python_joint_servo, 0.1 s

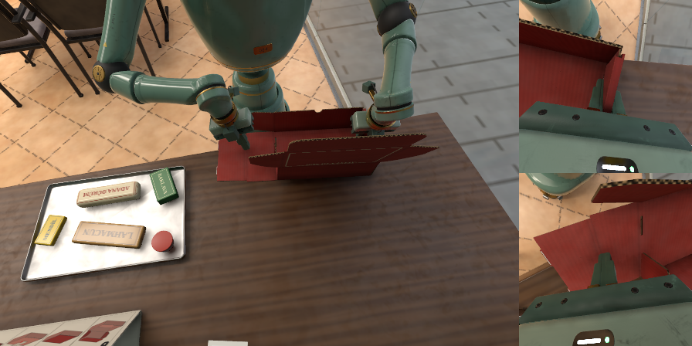R joints 32 40 -53 116 76 -96 102, 386 -138 833, 12 28 -95, 27 92 30, 0. L joints 52 22 -53 71 109 -142 76, 460 203 828, -34 10 -94, 28 96 0, 9. Torso joints 357. Base. Camera 859 -213 1482, -49 11 -86, 31 95 -5
right.servo_j([0.556, 0.696, -0.918, 2.022, 1.332, -1.671, 1.782])
right.gripper.move(0.000)
left.servo_j([0.910, 0.376, -0.931, 1.239, 1.906, -2.471, 1.325])
left.gripper.move(0.009)
torso.move(0.357)
base.move(0.000, 0.000, 0.000)

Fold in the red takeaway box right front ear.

right.servo_j([0.509, 0.733, -0.931, 2.109, 1.277, -1.672, 1.834])
left.servo_j([0.920, 0.356, -0.948, 1.181, 1.928, -2.491, 1.320])
left.gripper.move(0.002)
